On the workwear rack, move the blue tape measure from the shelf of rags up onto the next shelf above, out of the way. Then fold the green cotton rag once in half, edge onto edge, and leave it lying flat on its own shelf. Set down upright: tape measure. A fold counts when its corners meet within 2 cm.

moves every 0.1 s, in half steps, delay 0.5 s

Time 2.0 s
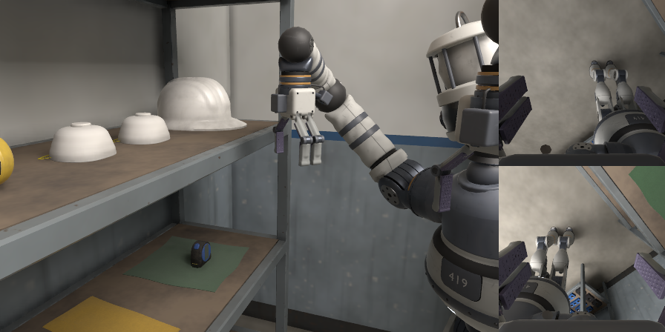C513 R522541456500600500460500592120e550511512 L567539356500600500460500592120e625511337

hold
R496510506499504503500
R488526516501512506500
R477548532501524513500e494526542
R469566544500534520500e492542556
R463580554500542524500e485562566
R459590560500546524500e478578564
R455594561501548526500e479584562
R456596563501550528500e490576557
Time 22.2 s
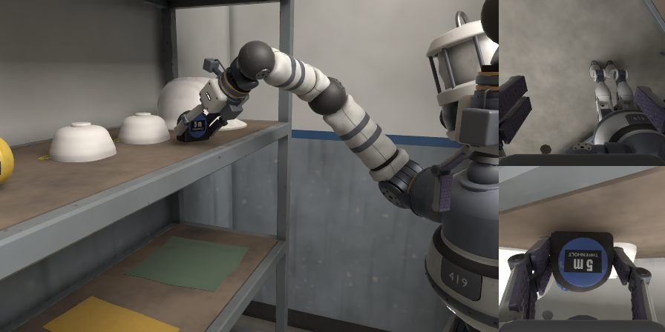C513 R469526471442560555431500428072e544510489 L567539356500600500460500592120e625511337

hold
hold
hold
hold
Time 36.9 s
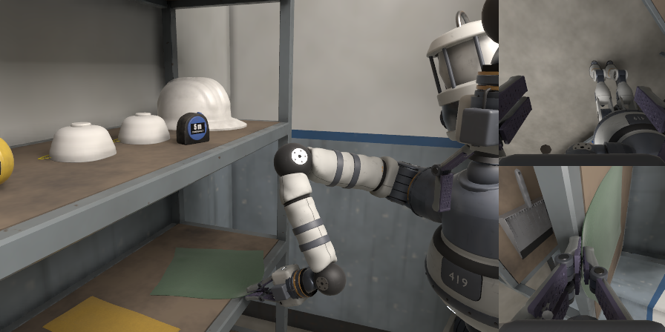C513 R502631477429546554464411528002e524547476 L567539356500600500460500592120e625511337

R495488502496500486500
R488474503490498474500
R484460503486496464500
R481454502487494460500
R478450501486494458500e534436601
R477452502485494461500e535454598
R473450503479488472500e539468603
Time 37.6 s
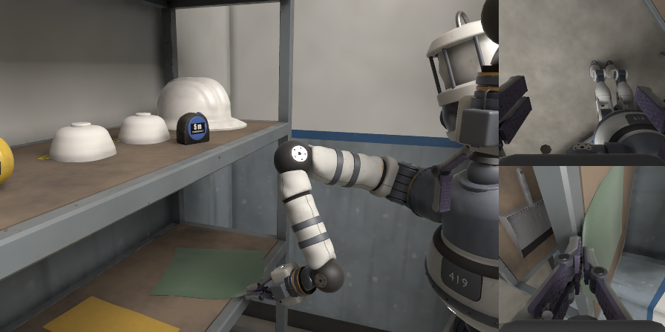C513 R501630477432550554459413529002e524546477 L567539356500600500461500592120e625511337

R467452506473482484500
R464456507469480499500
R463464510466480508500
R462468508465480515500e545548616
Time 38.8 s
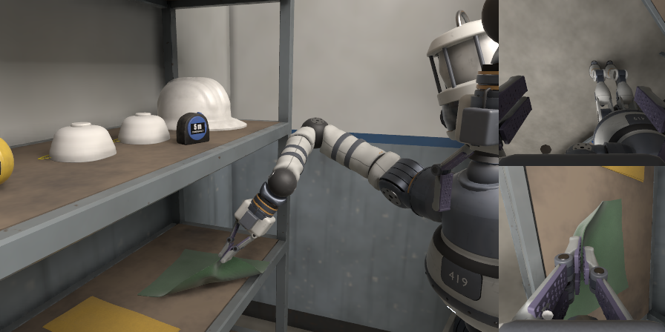C513 R483606480440580498426446541002e546540537 L567539356500600500461500592120e625511337

Re503506503
hold
hold
hold
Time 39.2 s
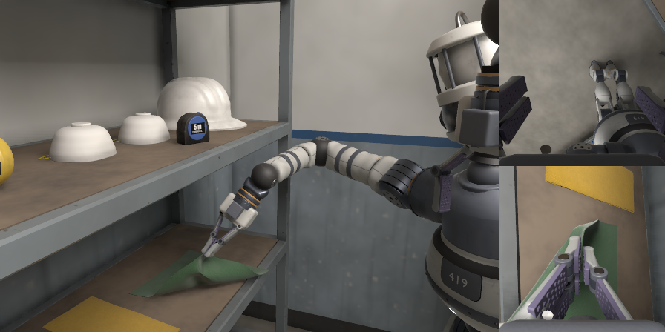C513 R472604482440574471421451537002e553555547 L567539356500600500461500592120e625511337

hold
hold
hold
hold
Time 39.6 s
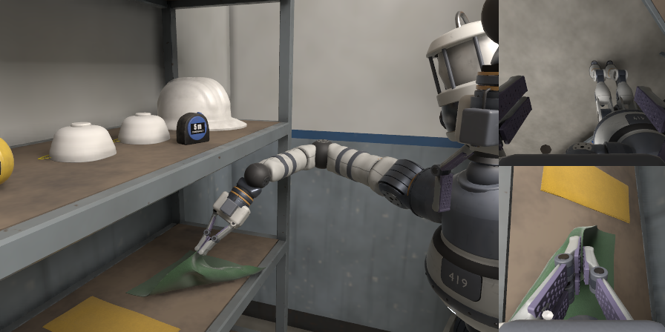C513 R469604482440571464420451536002e554557548 L567539356500600500460500592120e625511337

hold
hold
hold
hold
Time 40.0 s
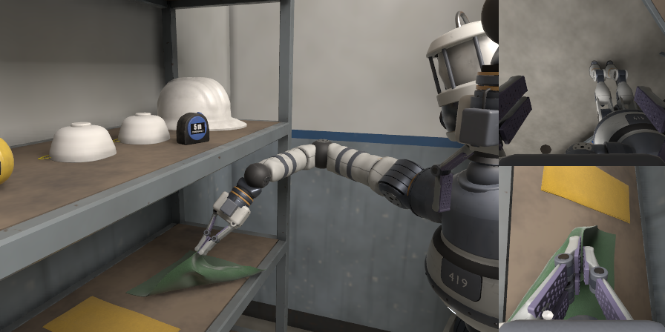C513 R469604482440571464420451536002e554557548 L567539356500600500460500592120e625511337

hold
hold
hold
hold
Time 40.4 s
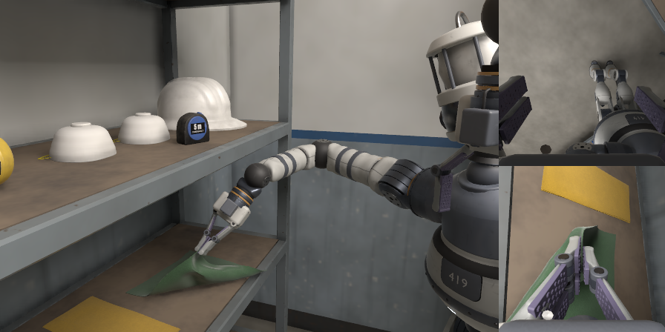C513 R469604482440572464420451536002e554557548 L567539356500600500460500592120e625511337

hold
hold
hold
R486508504497500499500
R472516510494500501500
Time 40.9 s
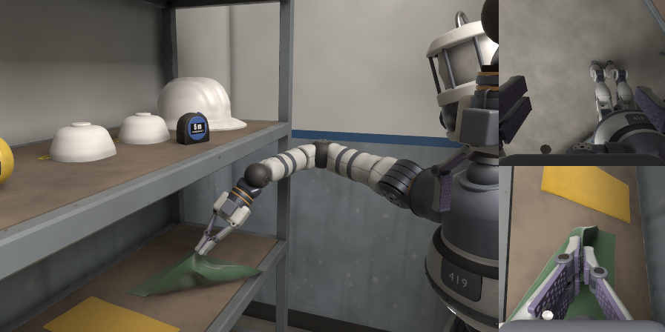C513 R469604482440572464420451536002e554557548 L567539356500600500460500592120e625511337

R457524517489502500500
R451528522486502502500
R452528519487502501500
R458524519490502502500
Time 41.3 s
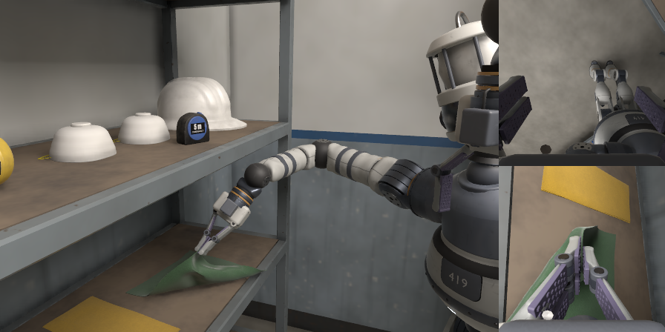C513 R469604482440571464420451536002e554557548 L567539356500600500460500592120e625511337

R473514512494502501500
hold
hold
hold
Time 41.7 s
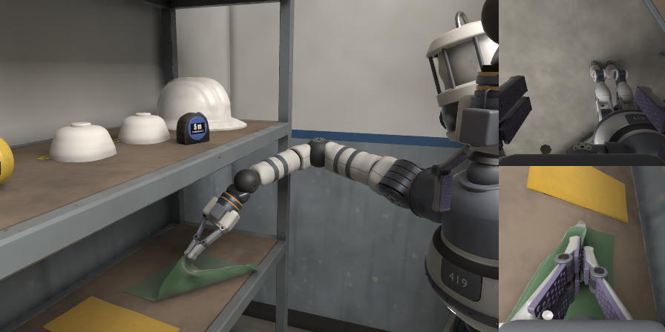C513 R461608485440569459421454540002e551556546 L567539356500600500460500592120e625511337

hold
hold
hold
R492504512
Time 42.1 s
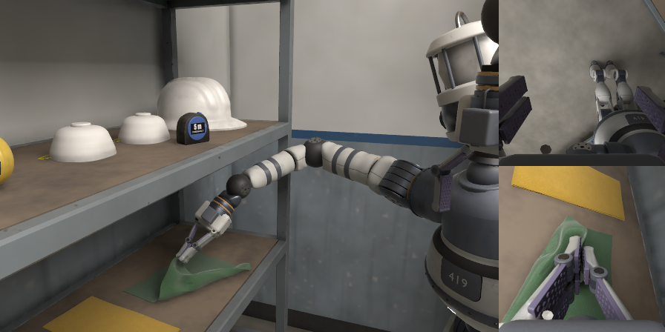C513 R456611487439567457421455542002e548555544 L567539356500600500460500592120e625511337

R485510526499502498500
R477516541501506497500
R474518549501508497500
R469518553504508498500
R467518554504508498500
R467518554504506498500
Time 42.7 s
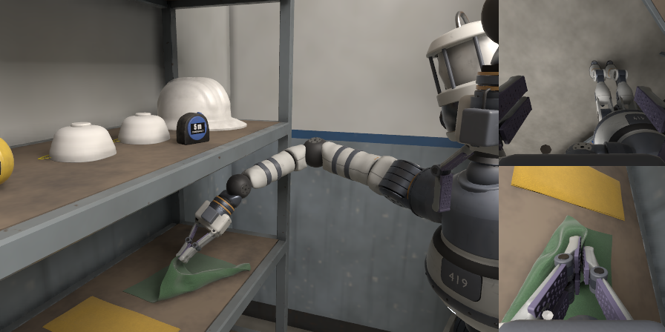C513 R456611488439567457421455542002e548555544 L567539356500600500460500592120e625511337

R469516553505506498500
R471514548504506498500
R474510540504506498500
R485508524
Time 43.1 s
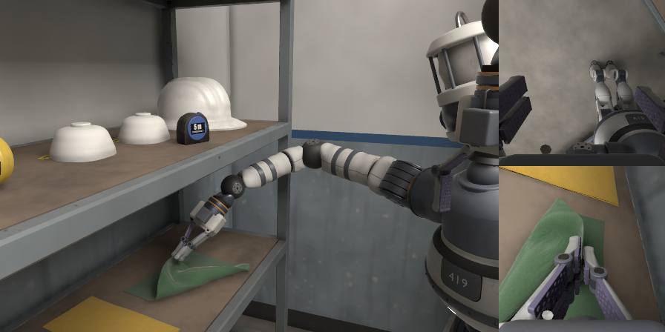C513 R452614495439568459422457545002e547556543 L567539356500600500460500592120e625511337

hold
hold
hold
R500500500
